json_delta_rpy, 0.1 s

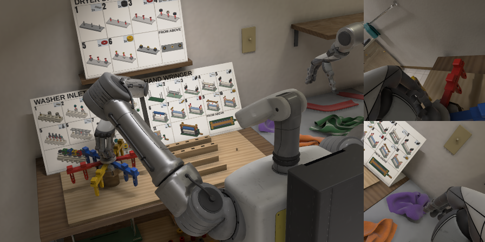R 460 -513 250, 0 0 -100, 100 0 0, 104, tips 9 -10 133, 25 112 135, 7 113 135, -11 113 131. L 629 297 142, 0 0 -100, 69 -73 0, 20, tips 15 -32 135, 25 -70 136, 6 -66 135, -11 -62 132. Base. Camera -627 596 826, 82 -39 -42, -46 -89 -8

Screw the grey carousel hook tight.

{"left": {"position": {"x": -0.3, "y": 0.2, "z": 0.9}, "rotation": {"roll": 0.1, "pitch": 0.1, "yaw": -11.1}, "grip": 0.05}}
